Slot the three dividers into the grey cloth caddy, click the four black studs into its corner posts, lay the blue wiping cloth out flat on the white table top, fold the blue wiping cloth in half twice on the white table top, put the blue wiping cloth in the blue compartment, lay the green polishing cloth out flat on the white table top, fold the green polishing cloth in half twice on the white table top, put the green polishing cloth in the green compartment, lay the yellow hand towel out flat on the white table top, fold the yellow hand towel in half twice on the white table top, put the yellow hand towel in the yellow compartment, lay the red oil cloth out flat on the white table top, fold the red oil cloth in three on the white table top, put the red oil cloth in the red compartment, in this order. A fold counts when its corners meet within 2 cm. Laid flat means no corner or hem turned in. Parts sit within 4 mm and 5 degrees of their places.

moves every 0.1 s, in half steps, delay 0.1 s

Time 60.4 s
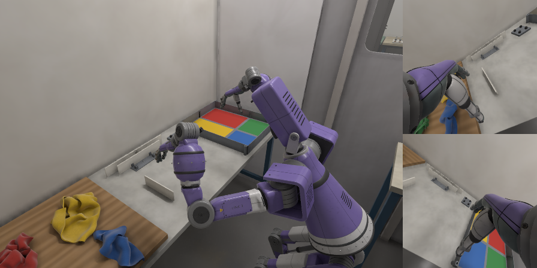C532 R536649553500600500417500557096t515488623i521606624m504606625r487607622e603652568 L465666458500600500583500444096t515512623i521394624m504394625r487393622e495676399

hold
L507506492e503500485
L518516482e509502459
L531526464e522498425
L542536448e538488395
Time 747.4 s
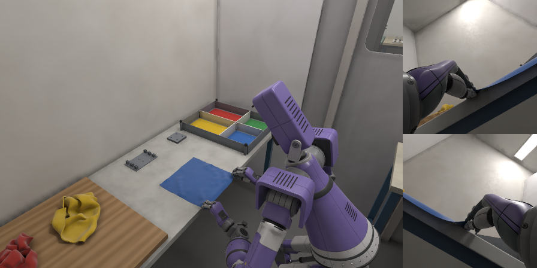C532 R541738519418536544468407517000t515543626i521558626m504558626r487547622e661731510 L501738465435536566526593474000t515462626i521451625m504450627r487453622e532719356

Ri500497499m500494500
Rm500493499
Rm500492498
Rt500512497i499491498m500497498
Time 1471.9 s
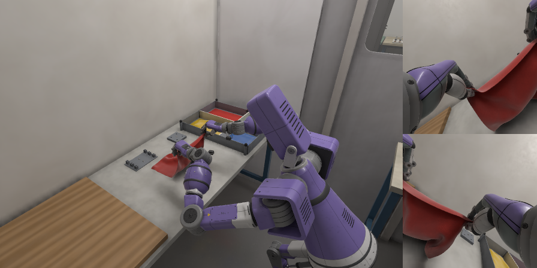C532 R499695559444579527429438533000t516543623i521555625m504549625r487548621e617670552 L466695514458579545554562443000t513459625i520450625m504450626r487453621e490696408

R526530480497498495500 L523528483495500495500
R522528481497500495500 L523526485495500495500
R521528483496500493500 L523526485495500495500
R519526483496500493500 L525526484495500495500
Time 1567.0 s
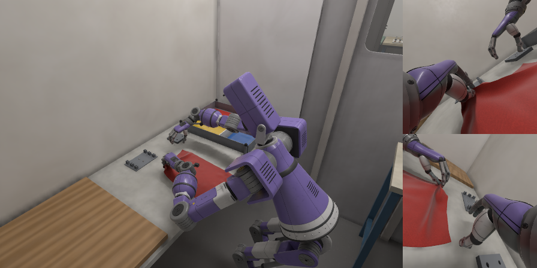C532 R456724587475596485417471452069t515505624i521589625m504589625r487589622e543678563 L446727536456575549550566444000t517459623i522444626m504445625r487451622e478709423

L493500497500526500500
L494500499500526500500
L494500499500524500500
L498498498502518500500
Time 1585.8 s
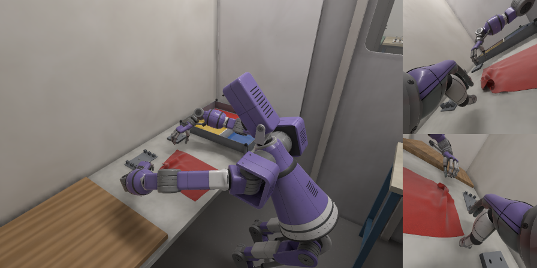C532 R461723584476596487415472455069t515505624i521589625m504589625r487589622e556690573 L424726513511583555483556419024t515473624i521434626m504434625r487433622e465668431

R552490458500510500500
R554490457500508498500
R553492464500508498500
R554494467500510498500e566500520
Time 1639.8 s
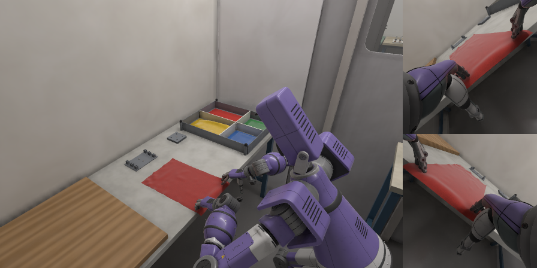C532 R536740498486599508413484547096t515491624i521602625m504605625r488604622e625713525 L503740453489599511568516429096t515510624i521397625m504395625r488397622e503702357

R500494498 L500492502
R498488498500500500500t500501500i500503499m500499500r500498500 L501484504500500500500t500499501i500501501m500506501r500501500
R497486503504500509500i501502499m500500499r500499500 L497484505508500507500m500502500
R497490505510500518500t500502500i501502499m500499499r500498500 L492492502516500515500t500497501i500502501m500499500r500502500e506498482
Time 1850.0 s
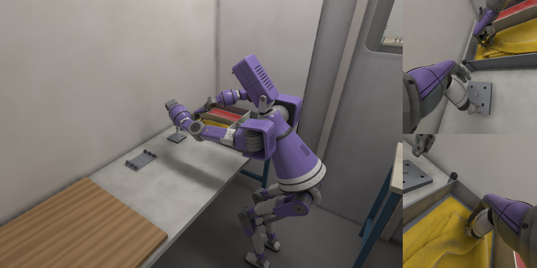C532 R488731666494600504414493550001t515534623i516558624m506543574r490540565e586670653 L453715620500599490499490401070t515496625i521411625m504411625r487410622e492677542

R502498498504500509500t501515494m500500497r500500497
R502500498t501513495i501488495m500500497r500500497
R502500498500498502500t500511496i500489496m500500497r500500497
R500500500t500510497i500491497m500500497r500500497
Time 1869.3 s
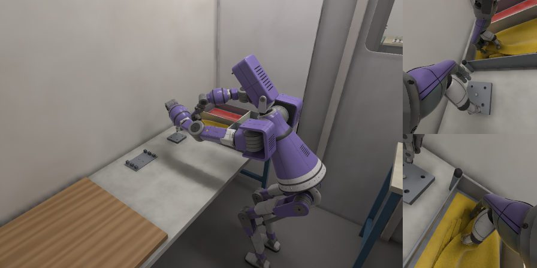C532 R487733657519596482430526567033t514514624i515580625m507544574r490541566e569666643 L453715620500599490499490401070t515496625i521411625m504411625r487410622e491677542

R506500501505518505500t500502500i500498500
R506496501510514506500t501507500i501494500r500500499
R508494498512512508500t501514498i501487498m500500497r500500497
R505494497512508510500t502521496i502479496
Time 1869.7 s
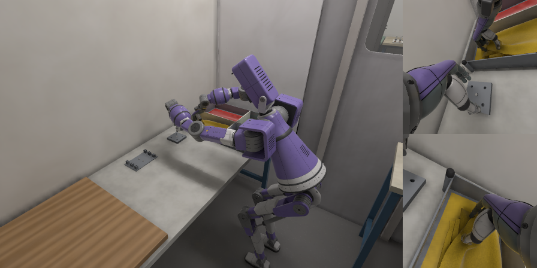C532 R488732658513598484439521576030t515516624i515578625m507544574r490541566e571663645 L453715620500599490499490401070t515496625i521411625m504411625r487410622e491678542

R505494497512506510500t501516497i501485497m500500497r500500497
R505494497515506511500t499491502i499508502m500500502r500500502
R503492497515504511500t498486503i498514503
R502494498512502510500t499487502
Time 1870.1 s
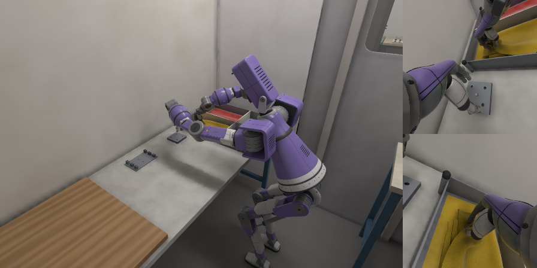C532 R489731658505600493442508581005t516532622i516562623m507544571r490541563e574660646 L453715620500599490499490401070t515496625i521411625m504411625r487410622e491678542

R502498498510502506500m500500502
hold
R500500500
hold
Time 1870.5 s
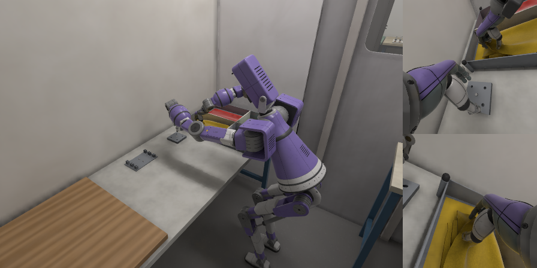C532 R489730657500600501443499582024t515520624i515574625m507543574r490541566e575659647 L453715620500599490499490401070t515496625i521411625m504411625r487410622e491678542

hold
hold
R500500502500498500500i500499500
R498498502498496500500t500502500i500498500
R497498505498494498500t500504500i500496500m500500499
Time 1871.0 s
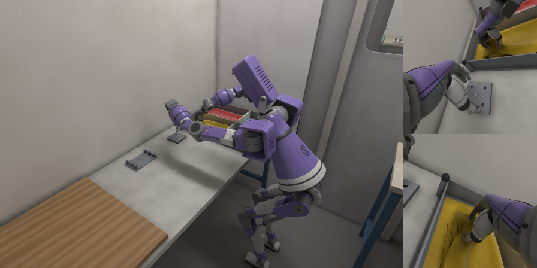C532 R489730658500600500443500582024t515520624i515574625m507543574r490541566e575659647 L453715620500599490499490401070t515496625i521411625m504411625r487410622e491678542

R497498507497494497500t500502500i500498500m499500500
R497500507495492497500t500501500i500498500
R499500506496492499500t501506499i501493499m500500499r500500499
R500500508500492500500t500504500i500497500m500501500r500500501
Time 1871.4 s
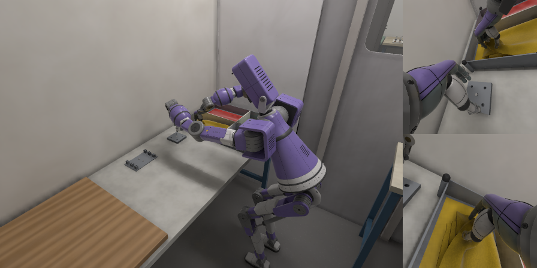C532 R488730659502600498439503579020t515522624i515571625m506543574r490541566e575660647 L453715620500599490499490401070t515496625i521411625m504411625r487410622e491678542

R499500506502492502500i500497500m500500499r500499500
R499500506505490503500t499499501m500500501r500500501
R499502506505490503500t500503500i500497500
R501502504503494503500i500497499
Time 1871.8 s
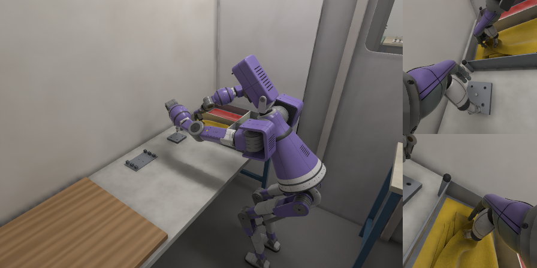C532 R488730660501600499434501575015t515526624i515567625m506543573r490540566e577660648 L453715620500599490499490401070t515496625i521411625m504411625r487410622e491678542

R500502502503496503500t500502500i500499500
R498500502t500503500i500497500
Rt500507498i500493498m500500498r500500498e500492498
Rt501513496i502487496m500500497r500500497
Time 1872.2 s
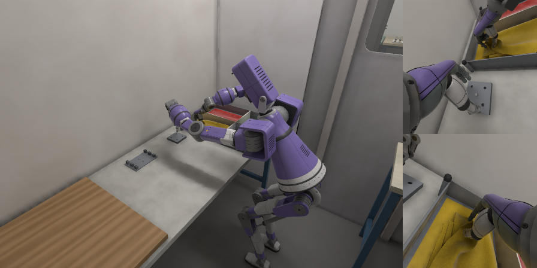C532 R488730661499600502431498572011t515529624i516565625m506543574r490540566e578661649 L453715620500599490499490401070t515496625i521411625m504411625r487410622e491678542

Rt501511497m500500497
Rt501506499i501495499m500500497r500500497
Rt500501500i500499500m500500497r500500497
Rt499500501i499500501m500500497
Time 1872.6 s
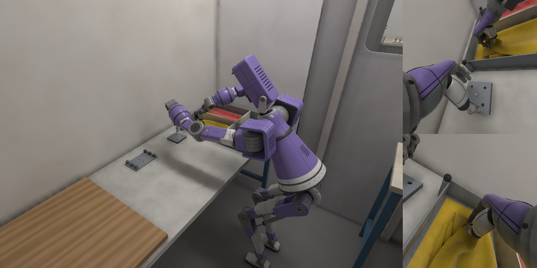C532 R488730661499600501431498572000t516539622i517555622m506543571r490541563e578660649 L453715620500599490499490401070t515496625i521411625m504411625r487410622e491677542

Rt499499501i499501501m500500497r500500497
Rt499498501i499502501m500500497
Rm500501498r500501498
Rt500498501i500502501m500500501r500501501
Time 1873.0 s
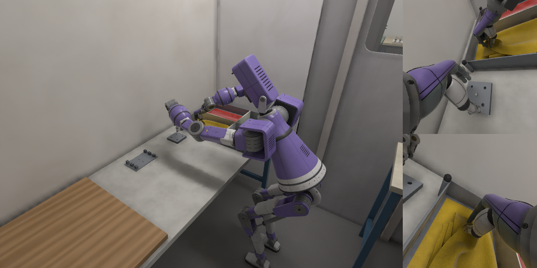C532 R488730661499600501431498572000t515537623i516557624m507544567r490541559e578660649 L453715620500599490499490401070t515496625i521411625m504411625r487410622e491677542

Rt500498501m500500502r500500502
Ri500502501
Rt500498500m500500502r500499503
Rt500500501i499502500m500500506r500499505
Rt500505499i500497499m500500505
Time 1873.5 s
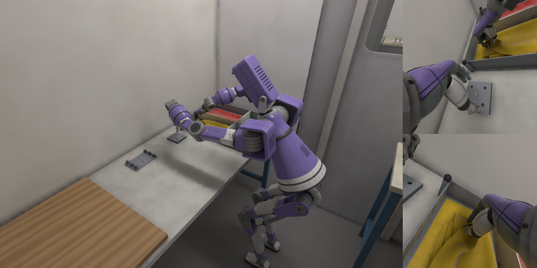C532 R488730661499600501431498572002t515534624i516559625m507544569r490540562e578660649 L453715620500599490499490401070t515496625i521411625m504411625r487410622e491677542

Rt501509498i501492498m500500501r500501500
Rt501511496i502490497m500500497r500500497
Rt501510497i502491497r500500497
R498500500t501510497i502491497m500500497r500500497
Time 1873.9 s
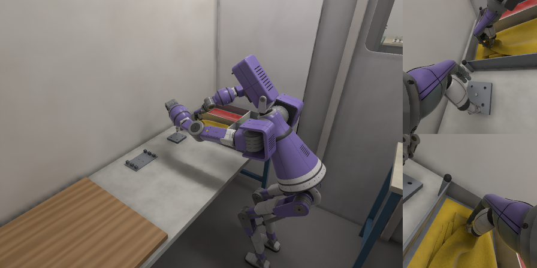C532 R488730661499600501431498572000t516540623i517555624m507544571r490540563e578660649 L453715620500599490499490401070t515496625i521411625m504411625r487410622e491677542

Ri501491497m500500497r500500497
Rt500510496m500500497
Rt500510496i501490496m500500497r500501497
Rm500500497
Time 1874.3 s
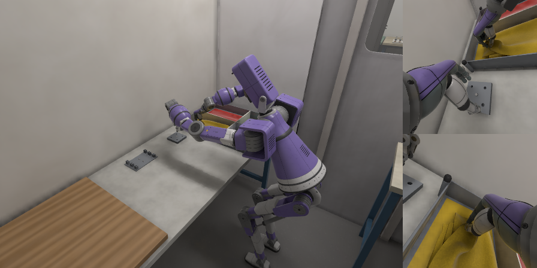C532 R488730661499600501431498572000t516541623i517555624m507544567r490540560e578660649 L453715620500599490499490401070t515496625i521411625m504411625r487410622e491677542

R500500498m500500497r500501498
Rr500501498
Rm500501498
Rr500501499
hold
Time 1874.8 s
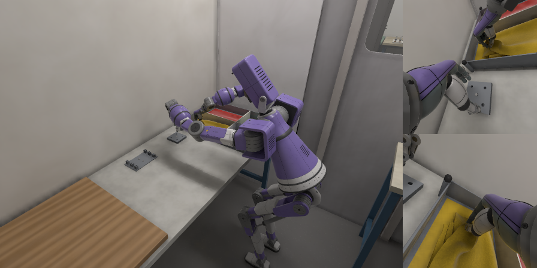C532 R488730661499600502431498572000t516541623i517555624m507544563r490542556e578660649 L453715620500599490499490401070t515496625i521411625m504411625r487410622e491677542

hold
R500496502
R502494502
R500490502
R500488500
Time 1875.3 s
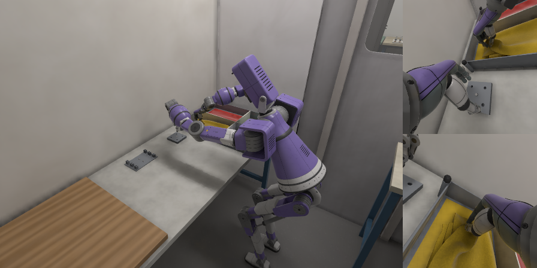C532 R488729661499600501431498572000t516541623i517555624m507545563r490543556e578659649 L453715620500599490499490401070t515496625i521411625m504411625r487410622e491677542

R500486498
R502488498
R502492498
R502496500
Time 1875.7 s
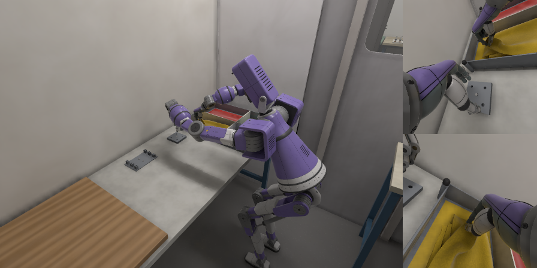C532 R488726661499600502431498572000t516541623i517554624m507545563r490543556e578658649 L453715620500599490499490401070t515496625i521411625m504411625r487410622e491677542

hold
R500498500
hold
hold
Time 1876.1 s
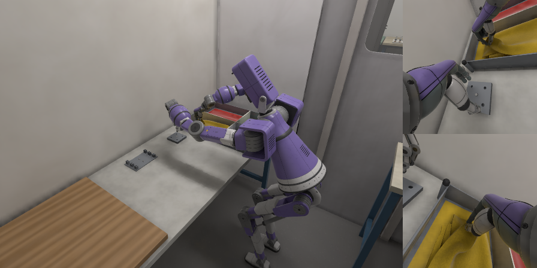C532 R488726661499600502431498572000t516541623i517554624m507545563r490543556e579658649 L453715620500599490499490401070t515496625i521411625m504411625r487410622e491677542

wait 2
R504494501500498500500
R507486503
R512480506498496500500
R515478505498494498500
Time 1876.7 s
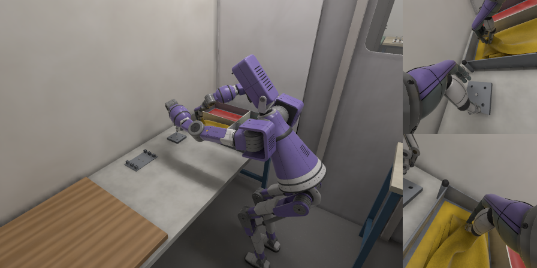C532 R489724661499600501430498572000t516541623i517554624m507545563r490543556e580657650 L453715620500599490499490401070t515496625i521411625m504411625r487410622e491677542

R518476506500494498500
R518474508500496498500
R516474507498496498500
R518476506498494498500
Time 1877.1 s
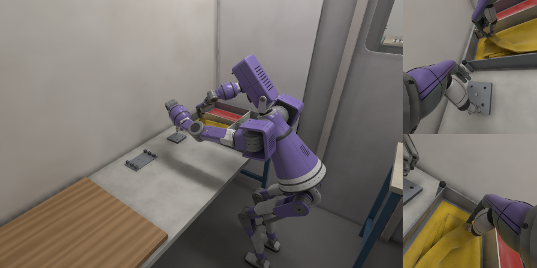C532 R493718663500600500427499569000t516541623i517554624m507545563r490543556e584655651 L453715620500599490499490401070t515496625i521411625m504411625r487410622e491677542

R520480506e522484505
R520482508500498500500
R523484509
R525488513
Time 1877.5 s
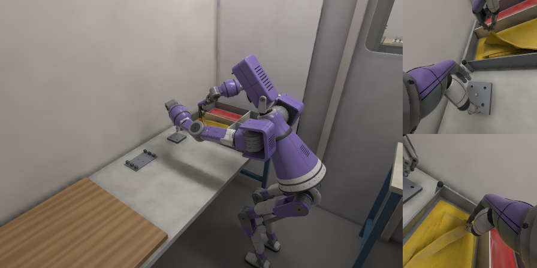C532 R497714664500600500426500567000t516541623i517554624m507545563r490543556e589652653 L453715620500599490499490401070t515496625i521411625m504411625r487410622e491677542

R527490512
R530490514
R528490514
R528490514
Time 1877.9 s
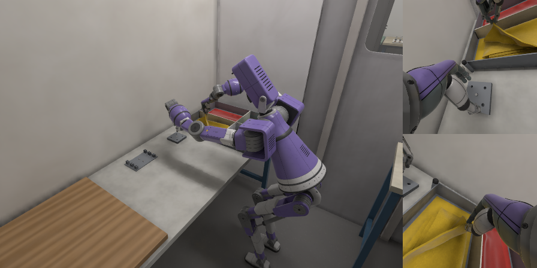C532 R503712667500600500426500567000t516541623i517554624m507545563r490543556e596651655 L453715620500599490499490401070t515496625i521411625m504411625r487410622e491677542

R526494515
R526498515
R523504513
R521508514
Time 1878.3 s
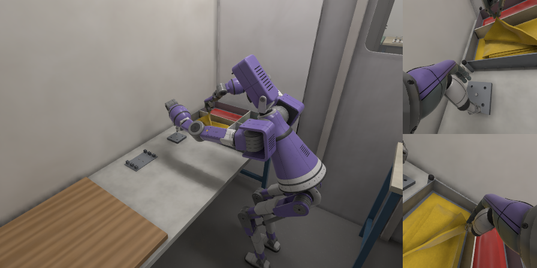C532 R509711670500600500426500567000t516541623i517554624m507545563r490543556e602651656 L453715620500599490499490401070t515496625i521411625m504411625r487410622e491677542

R521512514e515500503
R521512514
R520512514
R518514515
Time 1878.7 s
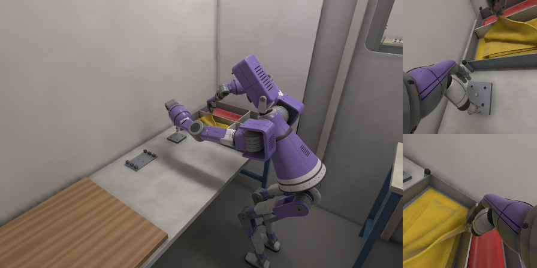C532 R513713673500600500425500567000t516541623i517554624m507545563r490543556e606652657 L453715620500599490499490401070t515496625i521411625m504411625r487410622e491677542

R513512511
R510508508
R507504505
R502502502
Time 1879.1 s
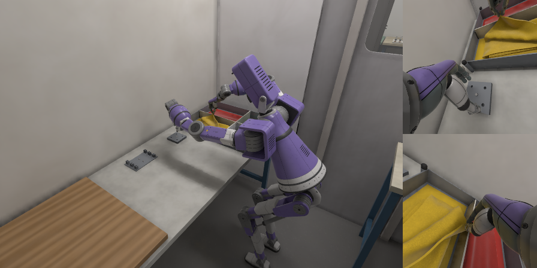C532 R516715675500600500426500567000t516541623i517554624m507545563r490543556e609654658 L453715620500599490499490401070t515496625i521411625m504411625r487410622e491677542

hold
hold
hold
R506498499
R512496499
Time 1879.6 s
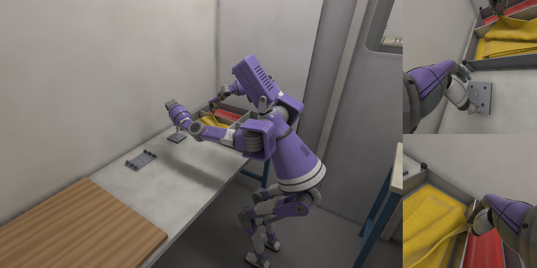C532 R516715675500600500425500567000t516541623i517554624m507545563r490543556e609654658 L453715620500599490499490401070t515496625i521411625m504411625r487410622e491677542

R518494500
R522494499
R526494498
R526494498
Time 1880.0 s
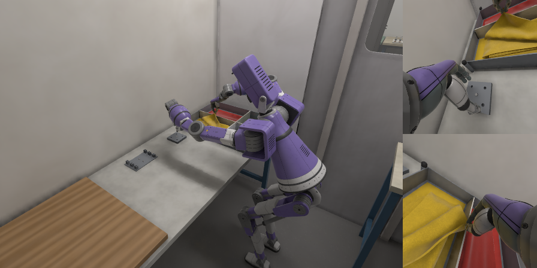C532 R521714675500600500426500567000t516541623i517554624m507545563r490543556e613654658 L453715620500599490499490401070t515496625i521411625m504411625r487410622e491677542

R526494496
R526496496
R526498496
R522500497
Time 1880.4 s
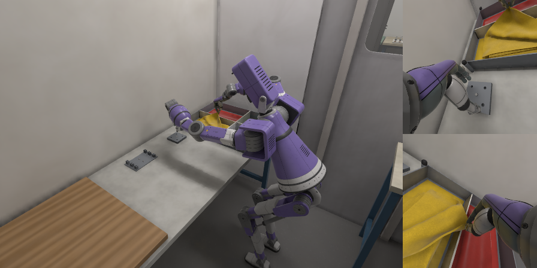C532 R526713674500600500426500567000t516541623i517554624m507545563r490543556e619654658 L453715620500599490499490401070t515496625i521411625m504411625r487410622e491677542

R520500498
R516500497
hold
R502500500
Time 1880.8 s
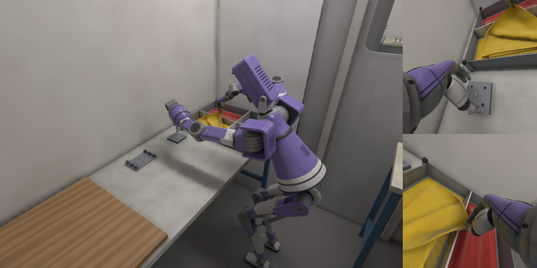C532 R530713674500600500425500567000t516541623i517554624m507545563r490543556e624655658 L453715620500599490499490401070t515496625i521411625m504411625r487410622e491677542

hold
hold
R497500503e496492499
R493502506
R487506507
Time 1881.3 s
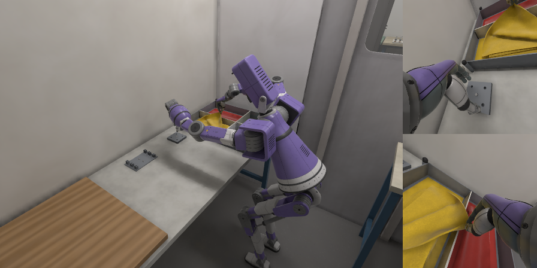C532 R530713674500600500426500567000t516541623i517554624m507545563r490543556e624655658 L454715620500599490499490401070t515496625i521411625m504411625r487410622e491678542

R486510509
R484510510
R483510508
R482508504
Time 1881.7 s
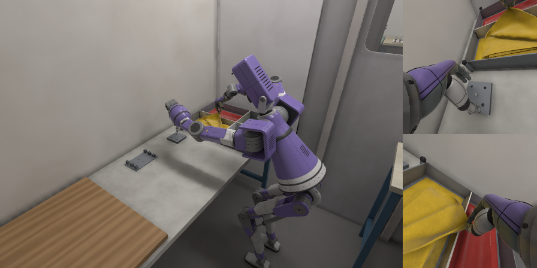C532 R527715676500600500425500567000t516541623i517554624m507545563r490543556e620655658 L453715620500599490499490401070t515496625i521411625m504411625r487410622e491678541

R480506500
R477500497
R476496493
R475494491
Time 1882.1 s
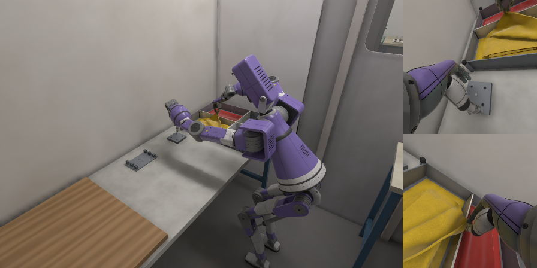C532 R523716676500600500425500567000t516541623i517554624m507545563r490543556e616655658 L453715620500599490499490401070t515496625i521411625m504411625r487410622e491678542

R476492493
R475492491
R475494491
R475496491
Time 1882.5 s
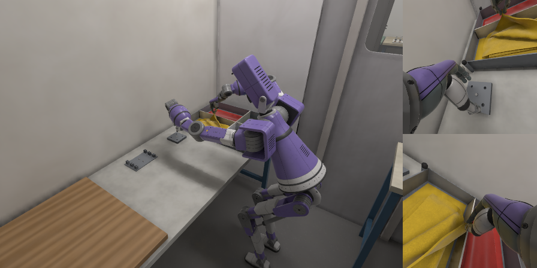C532 R517714674500600500426500567000t516541623i517554624m507545563r490543556e611654658 L453715620500599490499490401070t515496625i521411625m504411625r487410622e491678542

R475494491
R477496491e476490495
R477500491
R475500491
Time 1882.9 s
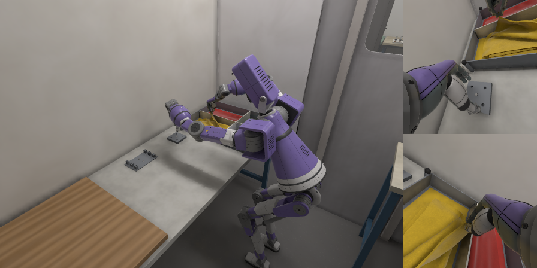C532 R512713672500600500425500567000t516541623i517554624m507545563r490543556e605652657 L453715620500599490499490401070t515496625i521411625m504411625r487410622e491678542

R474502492
R475500489
R477500487
R477500489
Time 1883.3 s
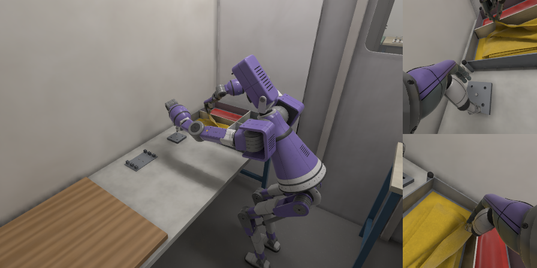C532 R507714670500600500425501567000t516541623i517554624m507545563r490543556e600652656 L453715620500599490499490401070t515496625i521411625m504411625r487410622e491678542

R477502491
R477502489
R477502489
R477506489
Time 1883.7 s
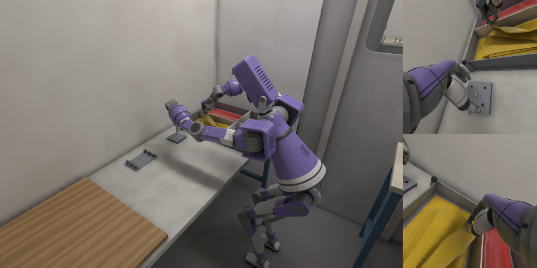C532 R502714668500600500426500567000t516541623i517554624m507545563r490543556e595652655 L453715620500599490499490401070t515496625i521411625m504411625r487410622e491678542

R479510488500498500500
R479510486e478500493
R480510486500496500500
R481512488500496498500
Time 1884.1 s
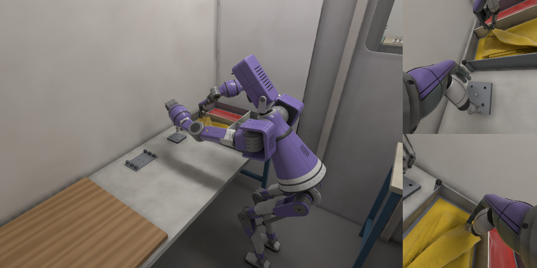C532 R497715665500600500425501566000t516541623i517554624m507545563r490543556e590653653 L453715620500599490499490401070t515496625i521411625m504411625r487410622e491677542

R481514488
R479514488500498500500
R479516490498496500500
R481516490498496498500
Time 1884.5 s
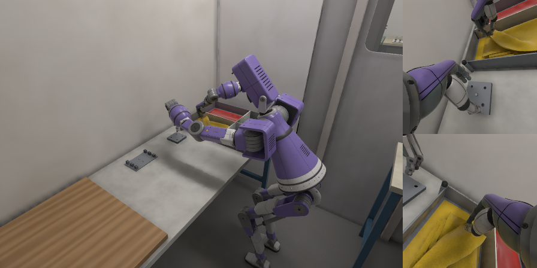C532 R492718662501600499423502564000t516541623i517554624m507545563r490543556e585654652 L453715620500599490499490401070t515496625i521411625m504411625r487410622e492677542

R481512490500496498500
R481512488500496498500
R483512487
R481512490498498500500
